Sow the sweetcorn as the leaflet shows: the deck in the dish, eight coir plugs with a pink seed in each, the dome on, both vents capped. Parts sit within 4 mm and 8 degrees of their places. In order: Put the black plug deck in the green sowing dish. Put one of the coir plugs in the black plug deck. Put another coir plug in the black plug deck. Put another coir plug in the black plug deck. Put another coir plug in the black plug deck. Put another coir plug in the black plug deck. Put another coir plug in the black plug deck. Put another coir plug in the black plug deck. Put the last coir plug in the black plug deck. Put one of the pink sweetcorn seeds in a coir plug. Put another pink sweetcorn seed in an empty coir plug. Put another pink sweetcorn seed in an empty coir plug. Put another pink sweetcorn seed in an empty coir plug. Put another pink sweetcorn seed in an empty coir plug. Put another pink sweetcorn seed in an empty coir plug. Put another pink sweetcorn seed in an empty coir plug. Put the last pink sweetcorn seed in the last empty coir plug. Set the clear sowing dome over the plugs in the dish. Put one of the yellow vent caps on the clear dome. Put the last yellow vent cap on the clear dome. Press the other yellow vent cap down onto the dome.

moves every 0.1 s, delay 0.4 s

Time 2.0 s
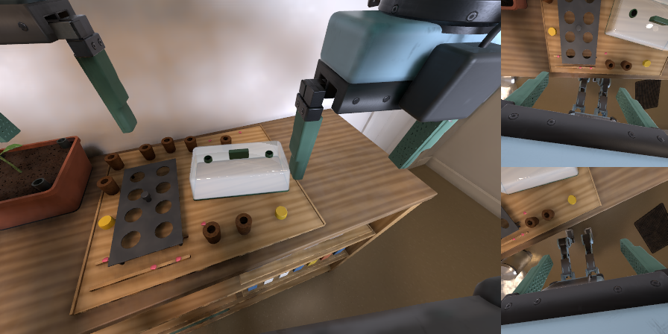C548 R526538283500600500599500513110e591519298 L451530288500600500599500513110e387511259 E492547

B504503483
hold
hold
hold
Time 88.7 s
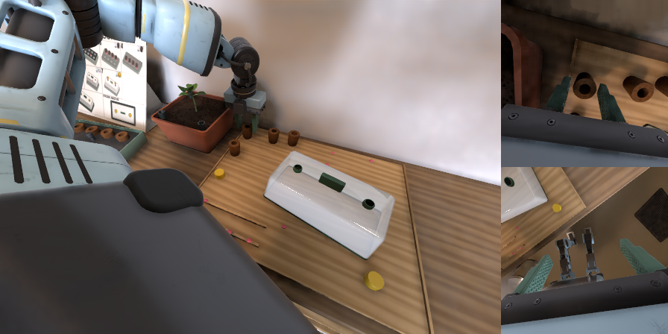C548 R558536239500600500570500428110e609518194 L496591374505599510591500460044e429507338 E546548

hold
hold
L500500500500500500505
hold
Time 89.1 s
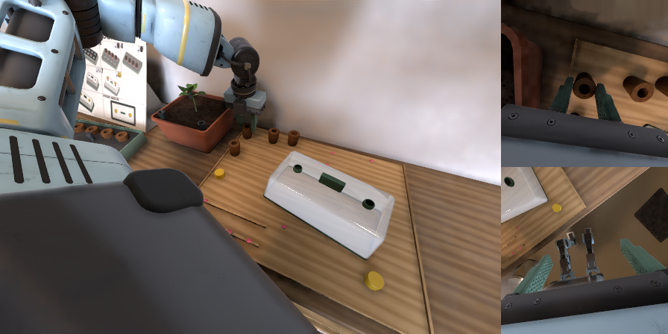C548 R558536239500600500570500428110e609518194 L496591374505599510591500460036e429507338 E546548

hold
L500496500
L500492499
L500485500
L500480500
L501472500
L500468498
L497465493
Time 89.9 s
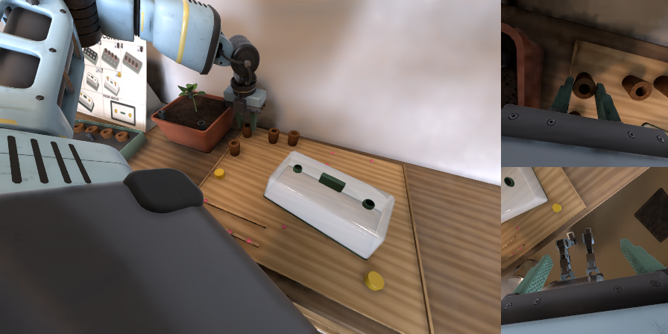C548 R558536239500600500570500428110e609518194 L496589374505599510591500460035e429507337 E546548

L493467487
L487475475500499500500
L481486465
L478493460499499501500
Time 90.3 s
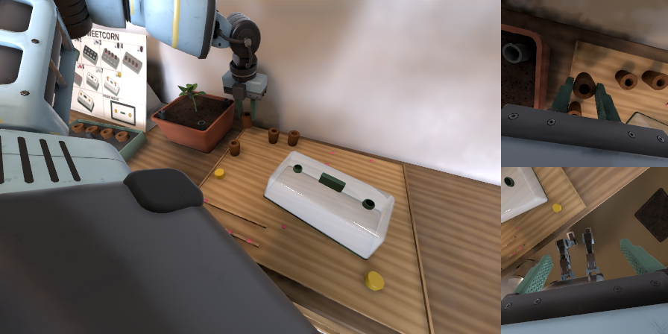C548 R558536239500600500570500428110e609518194 L496578374505599510591500460035e427503335 E546548

L477496458499498501500
L475497458499497501500
L471497461499495500500
L465498467500491500500
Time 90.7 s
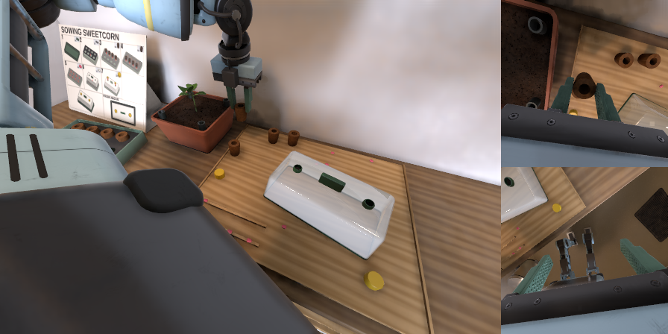C548 R558536239500600500570500428110e609518194 L491567364505599511592500460035e417500330 E546548

L462499475500488501500e462541493
L470500484499489501500
L480501493499491501500
L485501497499492501500
